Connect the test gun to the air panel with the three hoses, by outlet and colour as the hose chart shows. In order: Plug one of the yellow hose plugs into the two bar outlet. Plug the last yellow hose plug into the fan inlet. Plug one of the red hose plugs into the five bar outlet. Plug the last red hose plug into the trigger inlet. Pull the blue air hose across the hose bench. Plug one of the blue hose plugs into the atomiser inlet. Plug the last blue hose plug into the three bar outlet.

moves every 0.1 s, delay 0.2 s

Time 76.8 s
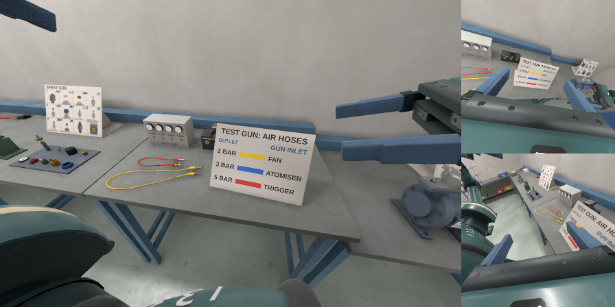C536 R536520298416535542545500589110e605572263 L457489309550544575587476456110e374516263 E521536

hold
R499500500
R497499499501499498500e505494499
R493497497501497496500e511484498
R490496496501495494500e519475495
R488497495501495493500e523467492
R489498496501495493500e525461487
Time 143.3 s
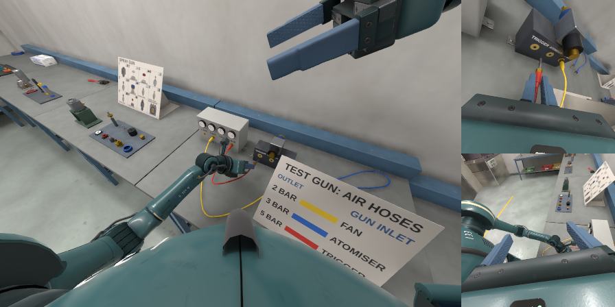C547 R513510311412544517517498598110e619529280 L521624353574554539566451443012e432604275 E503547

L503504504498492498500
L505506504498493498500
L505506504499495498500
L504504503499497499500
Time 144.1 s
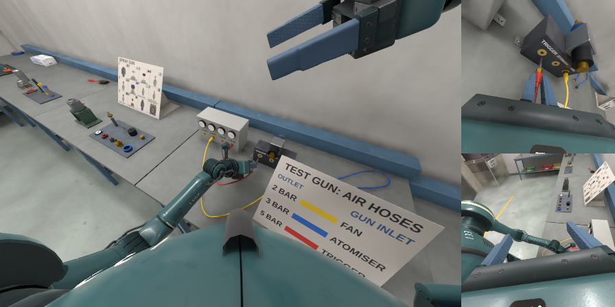C547 R513510311412544517517498598110e619529280 L524627356569553549572444459012e440607271 E503547

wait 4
L502500503
L503499506
L504499506
L503500506
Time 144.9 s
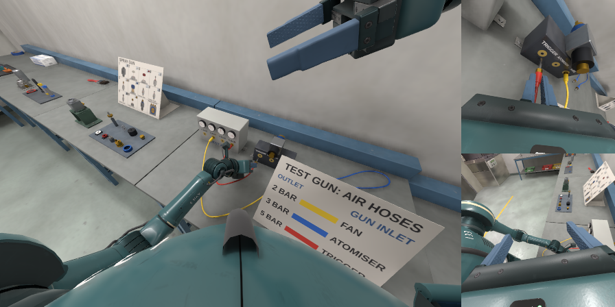C547 R513510311412544517517498598110e619529280 L524627357569553549572444459012e440607271 E503547

L503500506
L503499506
L503500505
L503500504
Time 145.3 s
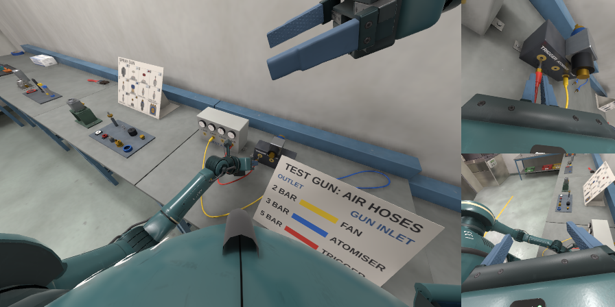C547 R513510311412544517517498598110e619529280 L526627360569553549572444459012e442606273 E503547

hold
L500500501
hold
hold
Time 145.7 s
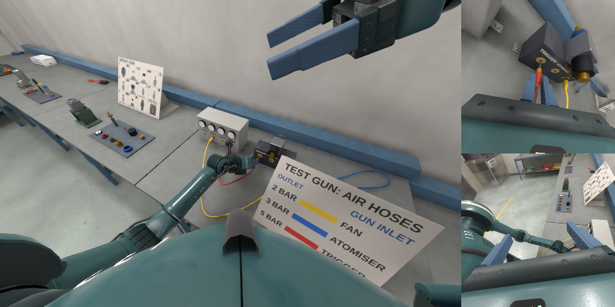C547 R513510311412544517517498598110e619529280 L527627361569553549572444459012e443605275 E503547

L503500504
L506500509
L507500511
L507499514
L507501512
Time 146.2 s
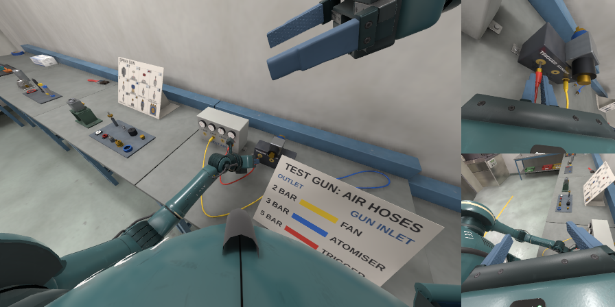C547 R513510311412544517517498598110e619530281 L528627364569553549572444459012e445604278 E503547

L507501512
L507500511
L507499510
L506497509
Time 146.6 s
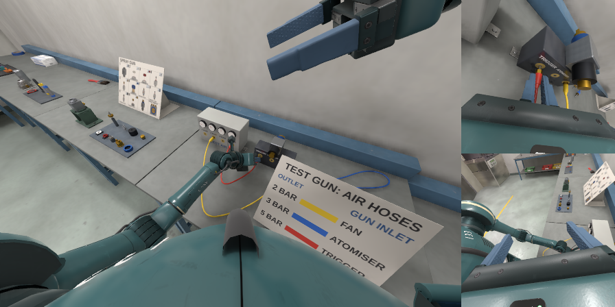C547 R513510311412544517517498598110e619530281 L529627365569554548572444459012e446603280 E503547

L505496510
L504497511
L504498511
L504499509
